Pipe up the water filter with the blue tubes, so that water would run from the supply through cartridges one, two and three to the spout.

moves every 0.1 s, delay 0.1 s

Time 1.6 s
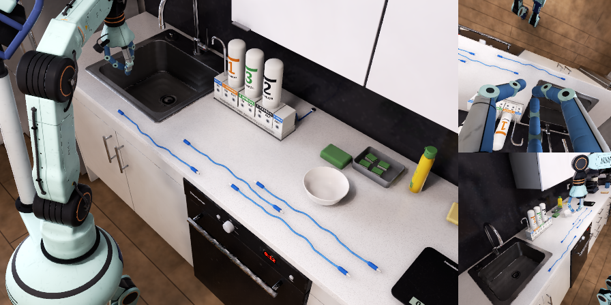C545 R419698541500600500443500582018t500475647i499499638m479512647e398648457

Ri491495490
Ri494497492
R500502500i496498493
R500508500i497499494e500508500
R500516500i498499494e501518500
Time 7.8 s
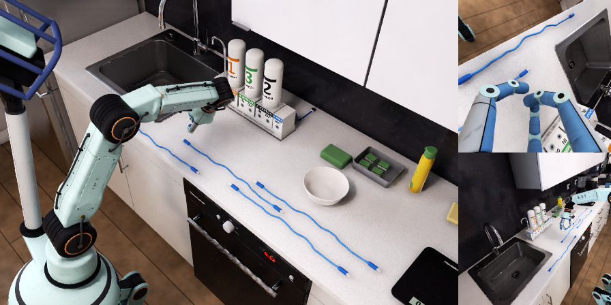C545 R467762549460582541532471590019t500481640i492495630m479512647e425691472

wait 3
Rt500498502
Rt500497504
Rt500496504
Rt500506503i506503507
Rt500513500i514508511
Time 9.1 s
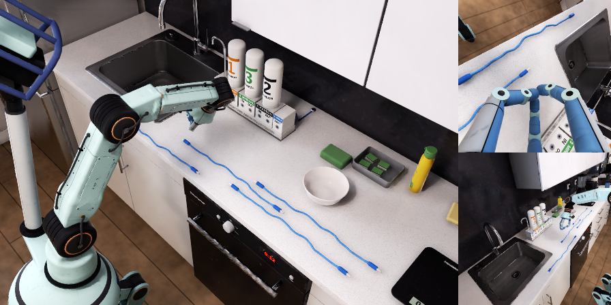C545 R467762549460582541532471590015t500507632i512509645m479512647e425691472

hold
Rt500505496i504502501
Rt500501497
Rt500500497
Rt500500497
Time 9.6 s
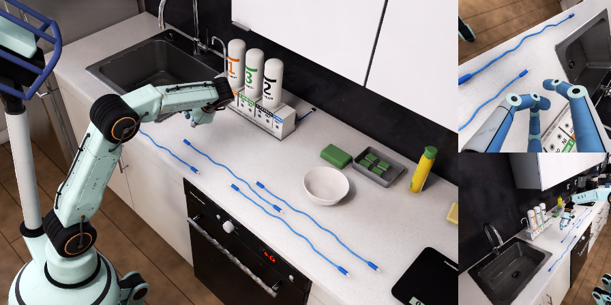C545 R467762549460582541532471590029t500519621i521512647m479512647e425691472

Rt500500497
Rt500500497
R499500499t500501496 B501500500
R498500498t500501496 B503500500
R496500497 B505500500
R494500496 B507500500
R492500495 B509500500
R491500494 B511500500
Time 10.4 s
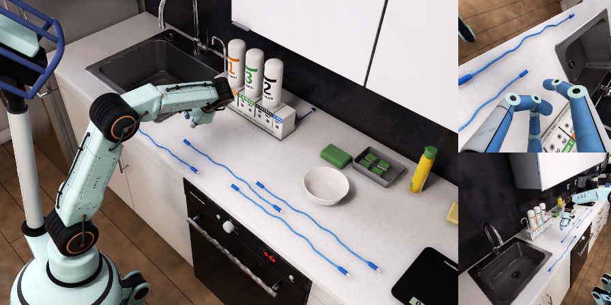C545 R467762549460582541532471590030t500520616i521512647m479512647e425689472

R491500493t500500501 B513500500
R489500492 B514500500
R488500491t500500502 B515500501
R487500491500500500500t500500502 B515500501
R487500491t500500503 B516500500
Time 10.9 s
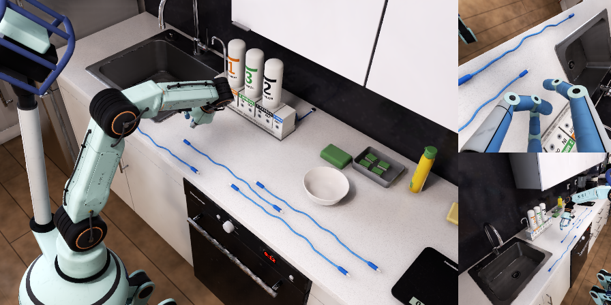C545 R467762549460582541532471590030t500520618i521512647m479512647e426686472

R487500491 B516500500
R488500491t500499503 B516500500
R488500491 B515500500
R488500491t500499503 B514500500
R489500492 B513500500
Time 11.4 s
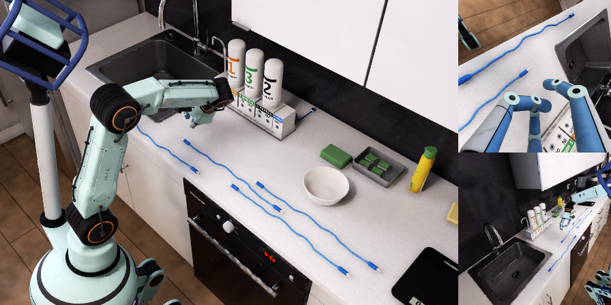C545 R467762549460582541533471590029t500519622i521512647m479512647e427682472

R490499493t500500501 B512500500
R492500495 B510500500
R493500496 B508500501
R494500496t500500499 B506500501
R496500497 B504500500
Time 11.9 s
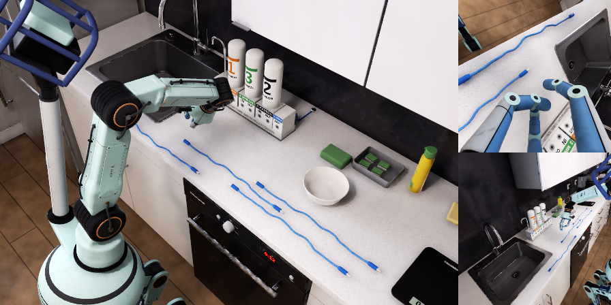C545 R467762549460582541532471590029t500519623i521512647m479512647e427681473

B502500499
hold
hold
Rt500500499
Rt500501499
hold
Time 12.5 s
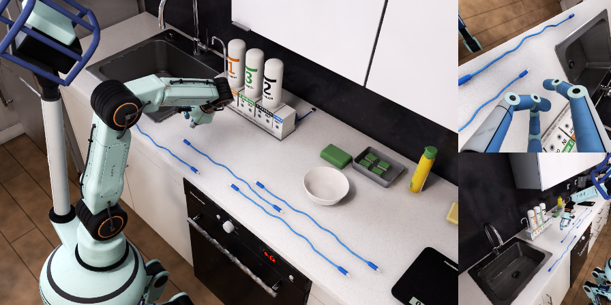C545 R467762549460582541532471590030t500519622i521512647m479512647e428681473

hold
R500502500500498499500t500500501
R499505501501495497500
R498507502502492496500t500499501
R498509501502490495500
R499510501502489494500
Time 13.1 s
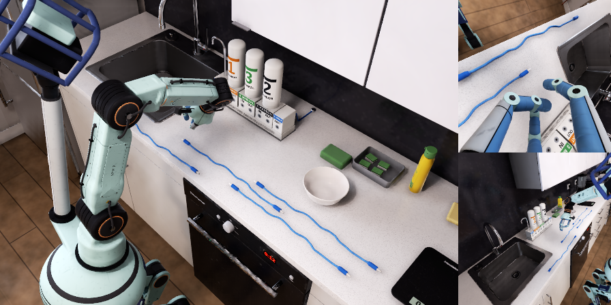C545 R466764549460583539523468592030t500519623i521512647m479512647e428681474

R498511502502488493500
R497512502502487493500
R496512502502487493500
R497512502503487493500
R497512502503487492500
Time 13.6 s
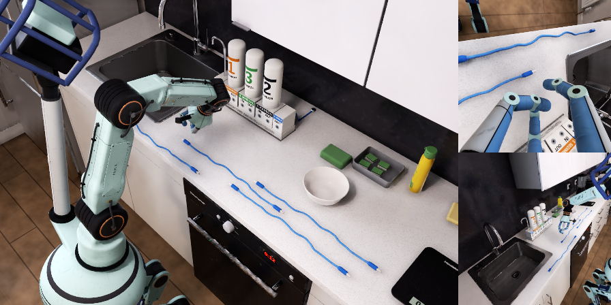C545 R465770550463587533497463593029t500519623i521512647m479512647e430682476

R497512502502487492500
R497512501502487493500t500501499
R498512501503487493500
R498512501503487493500
R497511502502487493500
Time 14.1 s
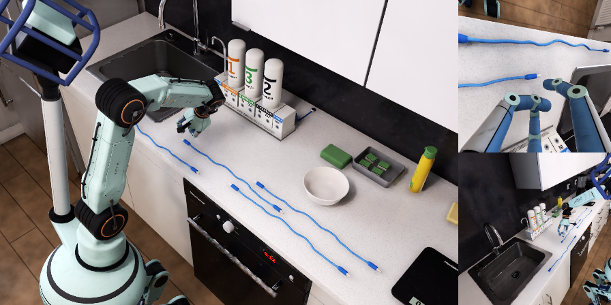C545 R464777551467590529469461587030t500520622i521512647m479512647e430682477

R497512503502487493500t500499501
R497513502502487493500
R497512502503488493500
R497510502503489493500
R497508502502490494500
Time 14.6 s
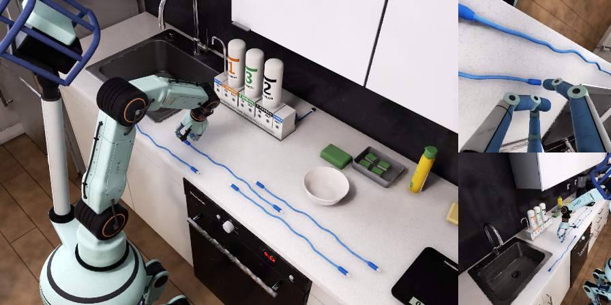C545 R462784552473593525445463575029t500519623i521512647m479512647e430683479

R498507501501491495500
R499505501501494496500
R500503501501497498500
R500501500
hold
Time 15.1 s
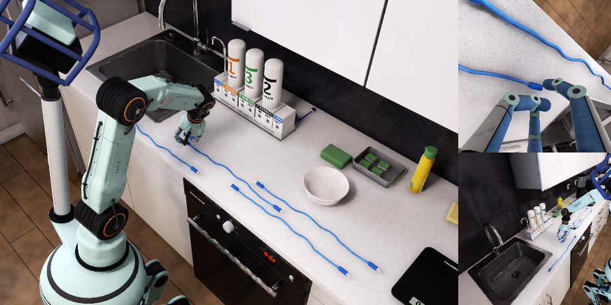C545 R461787553476594524434466567029t500519623i521512647m479512647e430683479

Rt500501499
Rt500501498
hold
R500501500t500500499
R500503500t500499502
R501505499
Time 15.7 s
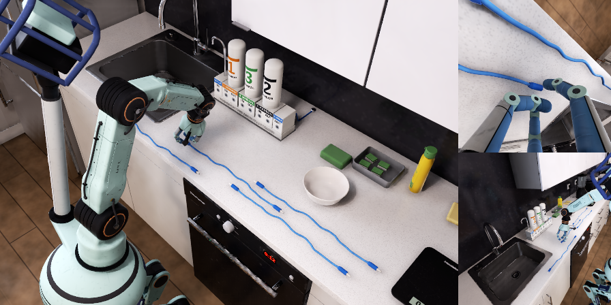C545 R461787552476594524434466567030t500520621i521512647m479512647e430683479

R501506499
R500506500
R500505500
R500505500
R500504500t500501499
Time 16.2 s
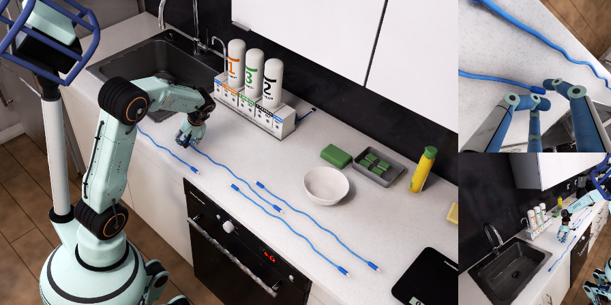C545 R462790552476594524434466567029t500519623i521512647m479512647e431683480

R500503500
R500502500
hold
Rt500500499i501500499
Rt500500498i501499499
Rm508495500
Rt500500499i493495501m503498500
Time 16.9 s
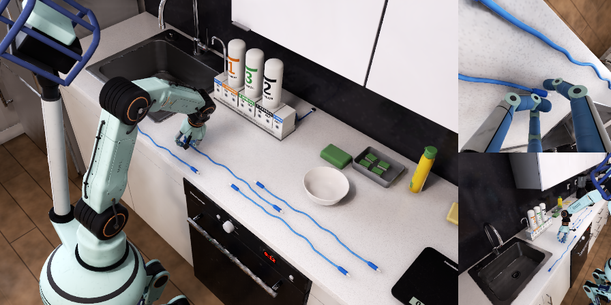C545 R462791552476594524434466567030t500520621i521512646m479512647e431684481

Rt500500501i492496501m507495501
Rt500500502i492496501m507495501
Ri492496501m507495501
Ri492496500m507495500
Ri491495499m507494500
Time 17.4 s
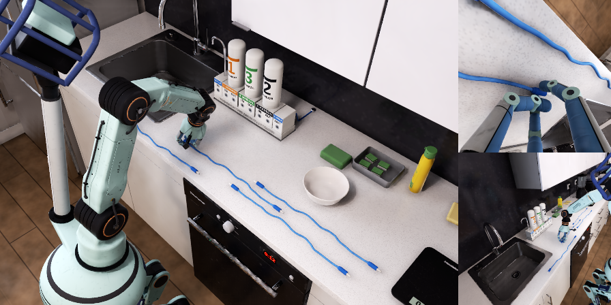C545 R462790553476594525434466567019t500520622i513508648m486509649e431683480

Ri490494498m508493499
Ri489493496m508493498
Ri486491492
Rt500499501i486492492
Ri487495493
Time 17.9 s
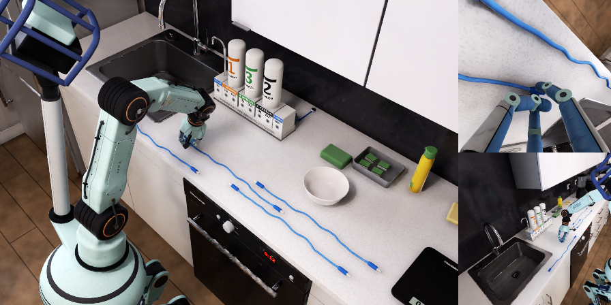C545 R462790553477594525434465567013t500520622i508502648m486508651e431683480

Ri489501494
Ri491506496
Rt500501498i492510496
Ri492511497
Rt500501497i491510495
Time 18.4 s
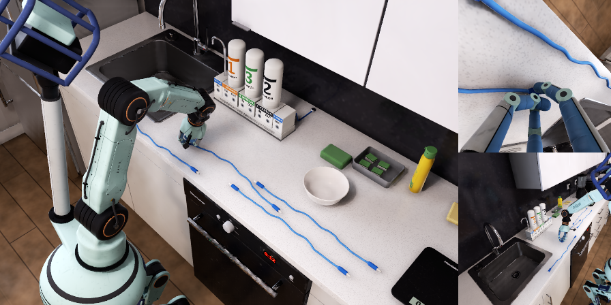C545 R462790552477594525434465567014t500519622i508505647m486508651e431683480

Rt500500497i489505495
Ri489498495
Rt500500497i493489497
Rt500500497i499483500
hold
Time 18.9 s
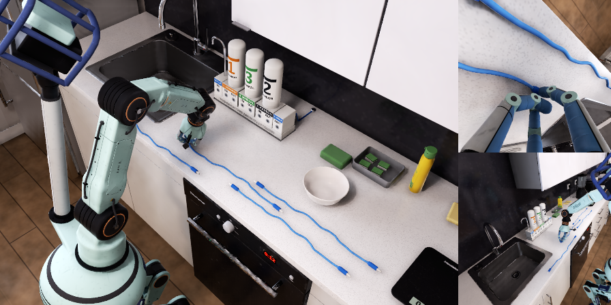C545 R462790552476594525434465566017t500520618i505512646m486507651e431683480

Ri499483500
Ri497482497m508495497
Ri494481493
Ri493484492
R501506499499500500500t500500501i495487494
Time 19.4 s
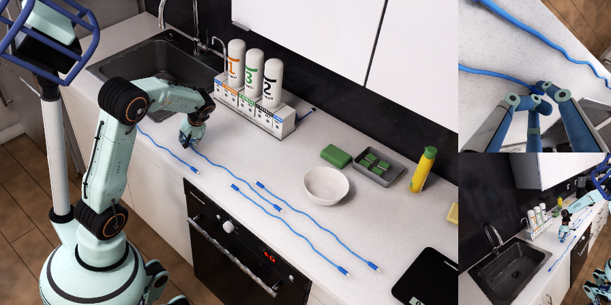C545 R462789553476594525434465567013t500520616i511502649m487504651e431683480

Ri495495495
Rt500500502i494506497
Ri494513498
Rt500500502i495513498
Ri494513499
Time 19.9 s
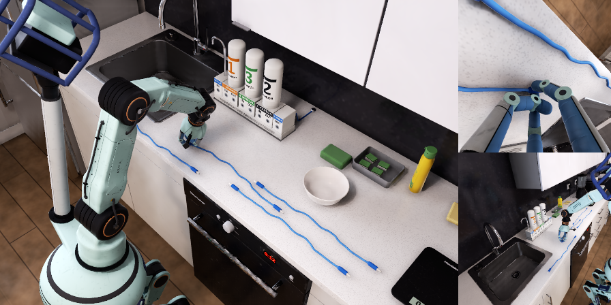C545 R462790552476594525434465567013t500520618i510501646m488507651e431683480

Rt500500498i491511498
Ri487507498
Ri489502499
R499504500t500500499i493495500
R499501501i497488500
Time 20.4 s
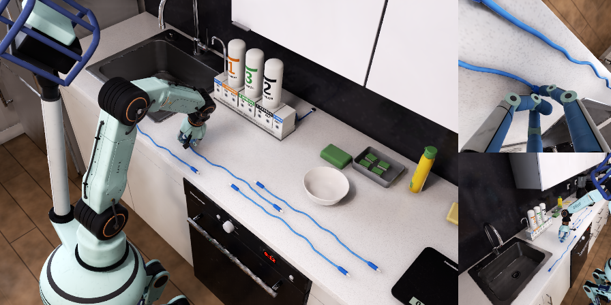C545 R462789552476594525434465567016t500520617i506513648m487506651e431683480

R500497501i497482497
R500495500i495481494m507495497
R500493499t500500501i495482492m506497498
R500492500i498490495m506497499
R501491501t500500502i500502498m505496499
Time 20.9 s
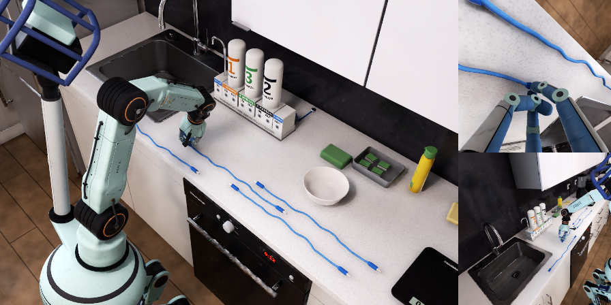C545 R462787552476594524434466567008t500520617i504492644m492500649e430683479

R501491500t500500502i502511502m503497499
R500493500t500500502i502512503
R500497500t500500502i502510503
hold
Rt500500498
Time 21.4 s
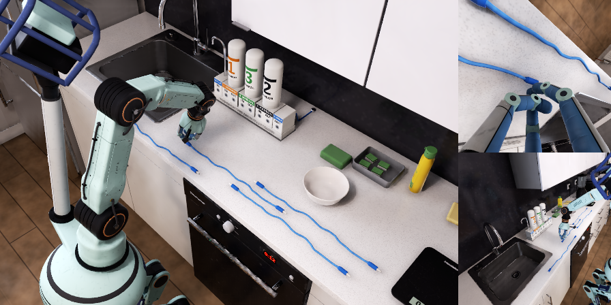C545 R462783552476594524434466567007t500520620i507502646m494497649e429682478

hold
Rt500508489i507505500m495508501
Rt500508488m495509501
Rt500507489i508505500m495508501
Rt500502493i508505501m493506500
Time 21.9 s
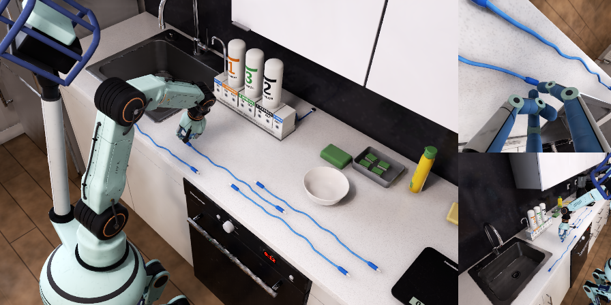C545 R462783552476594524434466567019t500528607i514508646m491504649e429682478

Rt500501495m493505500
Rm493505500
Rm493505499
Rm494504499
Rm497502498
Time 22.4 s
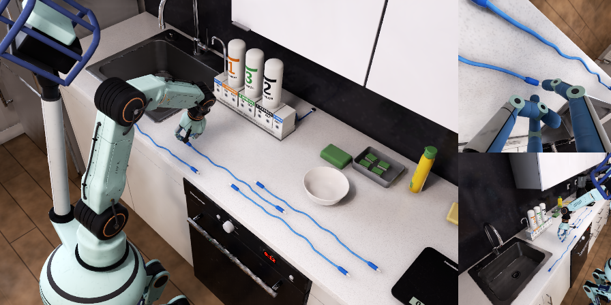C545 R462783552476594524434466567032t500529602i519511647m482511648e429682478

hold
hold
hold
hold
hold
hold
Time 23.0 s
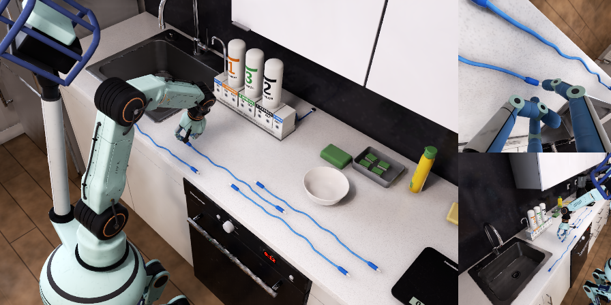C545 R462783552476594524434466567033t500529602i519511647m481511647e429682478

hold
hold
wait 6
R500502500
R500503499
R501505499500501500500
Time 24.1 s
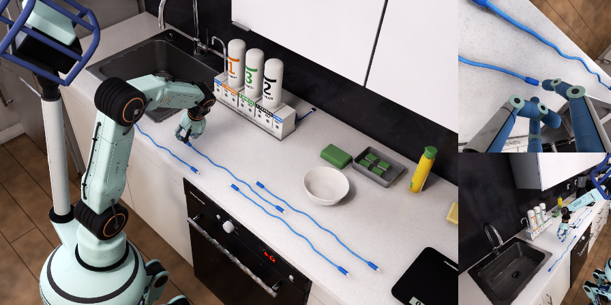C545 R462784552476594524434466567033t500529602i519511647m481511647e429682478

R502507499
R501508498500501500500
R501508498500502500500
R501508499
R501508499500501500500
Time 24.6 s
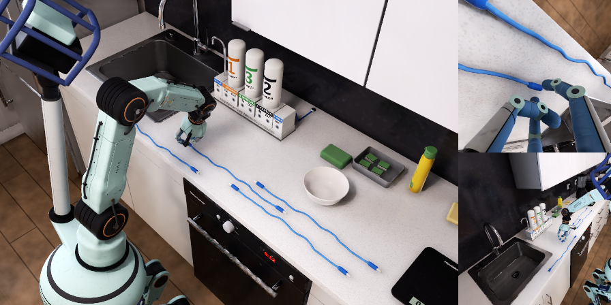C545 R463788551477594525436466569033t500529602i519511647m481511647e430683479

R500506499
R500504499
R500502500
hold
hold
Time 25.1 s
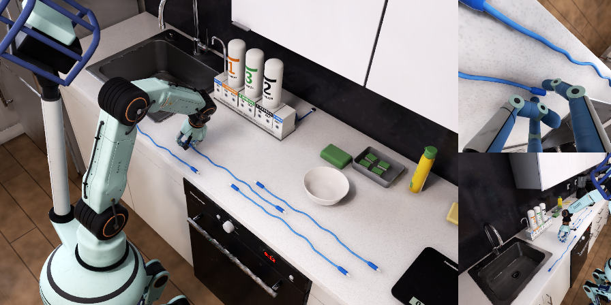C545 R463790551477594525436466569033t500528602i519511647m481511647e431683480

hold
Ri494496500m506496500
hold
hold
hold
hold
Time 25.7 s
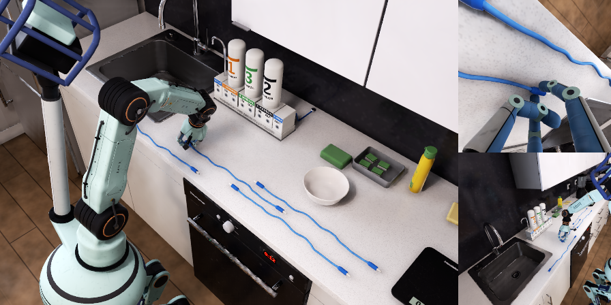C545 R463790551477594525436466569024t500528602i514508647m486508647e431683480

hold
hold
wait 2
Ri503502500m497502500
hold
hold
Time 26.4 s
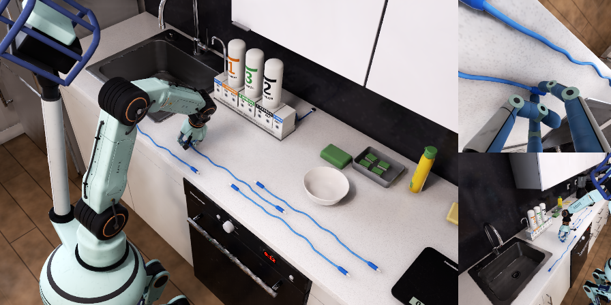C545 R463790551477594525436466569025t500529602i515508647m486508647e431683480

hold
hold
hold
hold
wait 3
R500502500
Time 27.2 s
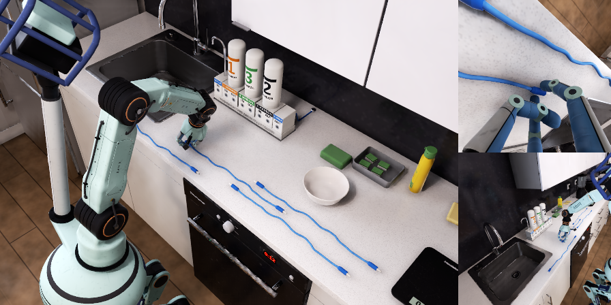C545 R463790551477594525436466569028t500528602i516509647m484510647e431683480

R500504500
hold
hold
hold
Ri495496500m505496500
Ri492494500m508494500
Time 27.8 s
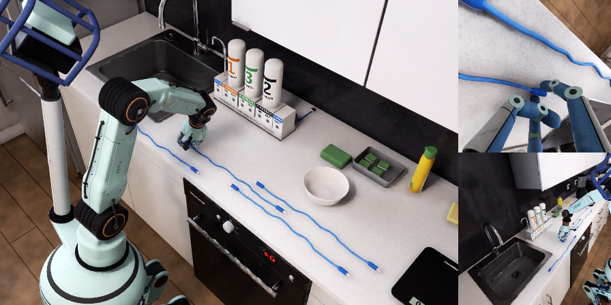C545 R463791551477594525436466569028t500529602i516510647m484510647e431683480

Ri493494500m507494500
Ri491493498m507493499
Ri492493497m505494498
Ri492493495m504495497
R500504500
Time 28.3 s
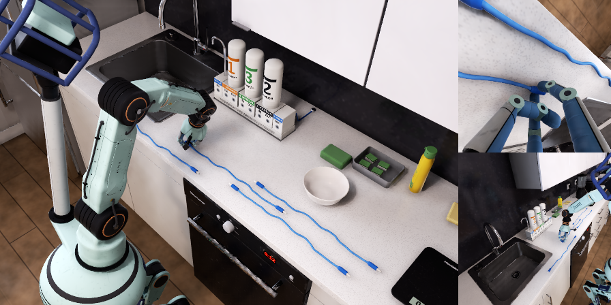C545 R463790551477594525436465569021t500529602i513507648m488506648e431683480

hold
Ri502503499m498502499
Ri503505499m497504499
Ri504506499m495506499
Ri504506499m495505499
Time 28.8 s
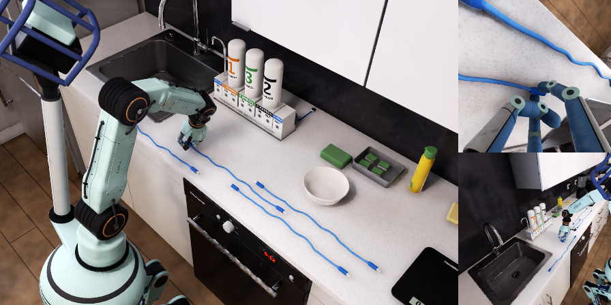C545 R463791551477594525436466569025t500529602i514509646m487509646e431683480

Ri503503500m496504500
Ri500499501m498500502
R500497500i498496501m502497501
R499494500i496494501m505494501
R499494500
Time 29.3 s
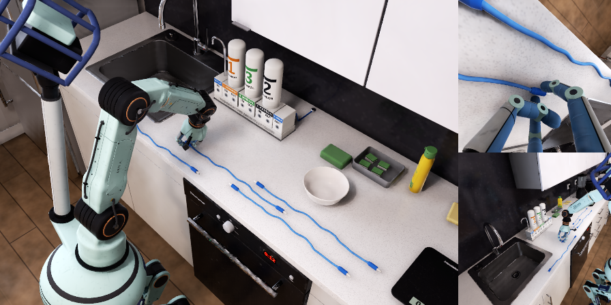C545 R462790551477594525436466569026t500529602i515509647m485509647e431683480

R500494500i498498500m502498500
R501494500
R501494500i500501500
R500494500
R500494500m500501500
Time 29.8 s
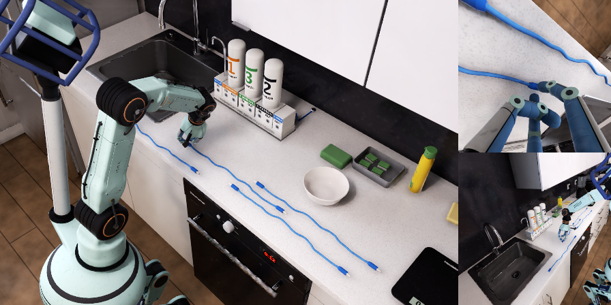C545 R463787551477594525436466569023t500529602i513507647m487507647e430682478

R500496500500501500500
R500499500
hold
hold
Ri505503500m495503500
hold
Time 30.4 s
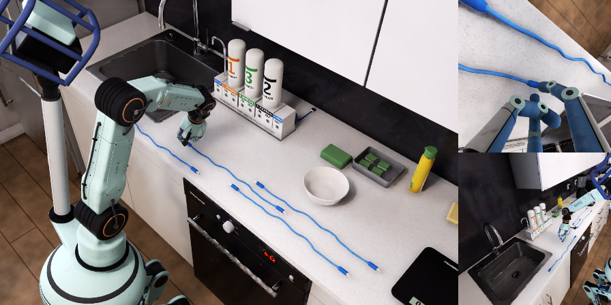C545 R463786551477594525437466569024t500529602i513508647m486508647e429682478

hold
hold
hold
hold
hold
hold
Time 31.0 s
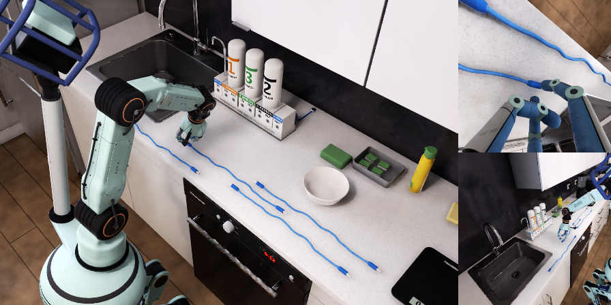C545 R463786551477594525437466569031t500528602i518510647m482511647e429682478

hold
R500504500
R500508500
R500509499
R500508499
R500508499
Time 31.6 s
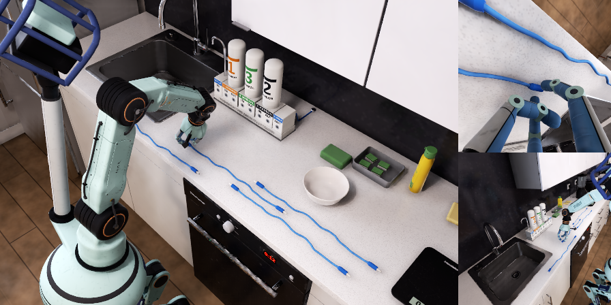C545 R463789551477594525437466569031t500529602i518510647m482511647e430683479

R500508499
R500505499
hold
Ri501499500m500499500
Rm500498500
Ri494494500m508494500
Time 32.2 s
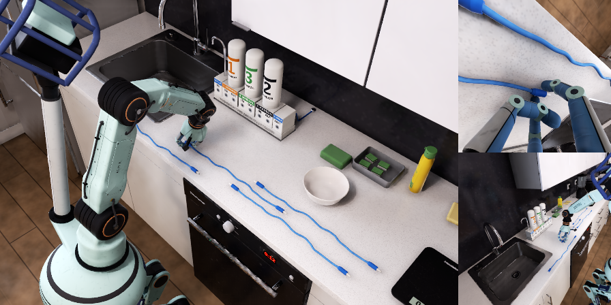C545 R463791551477594526437466569031t500529602i518511646m482511647e431683480

Ri494493501m507494501
hold
Ri494493500
Ri491492498m503496499
R500505500i490491496
